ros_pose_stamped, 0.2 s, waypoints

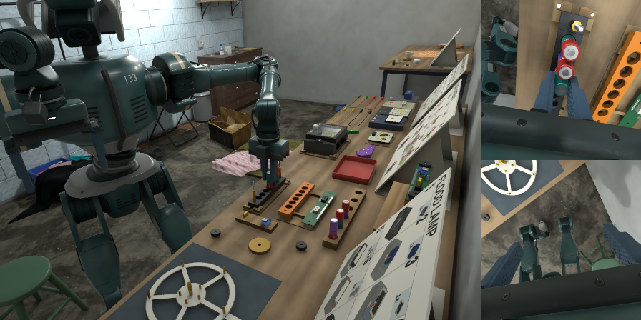R 380 -161 1082, 0 0 -100, 0 -100 0, 110. L 330 349 861, 0 0 -100, 94 34 0, 17. Base. Camera 969 -195 1328, -74 51 -44, 59 80 -6
right_pose: {position: {x: 0.3795, y: -0.1607, z: 1.0824}, orientation: {x: -1.000, y: 0.000, z: 0.000, w: 0.001}}
right_gripper: {position: 0.1100}
left_pose: {position: {x: 0.3299, y: 0.3485, z: 0.8615}, orientation: {x: -0.575, y: -0.818, z: 0.000, w: 0.001}}
left_gripper: {position: 0.0173}
base: {forward: 0.0000, left: 0.0000, turn_left: 0.000}

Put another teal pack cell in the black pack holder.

left_pose: {position: {x: 0.3299, y: 0.3485, z: 0.8595}, orientation: {x: -0.574, y: -0.819, z: -0.001, w: 0.001}}
left_gripper: {position: 0.0003}
base: {forward: -0.0001, left: 0.0001, turn_left: 0.000}
